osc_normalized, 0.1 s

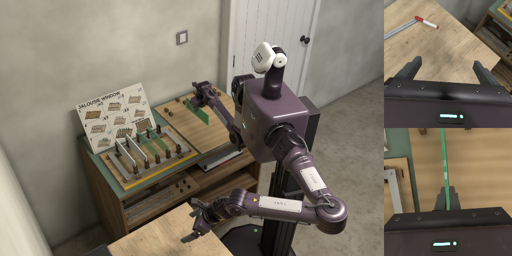R 199 -618 142, 12 -33 -94, -94 -35 0, 6. L 474 273 265, 56 -32 -77, -50 -87 0, 110. Base. Camera 649 1083 1425, -18 -75 -63, -97 25 -2

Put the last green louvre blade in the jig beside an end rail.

[0.144, 0.088, 0.018, 0.000, 0.000, 0.000, 1.00, -0.001, 0.002, 0.000, 0.000, 0.000, 0.000, -1.00, 0.000, 0.000, 0.000]
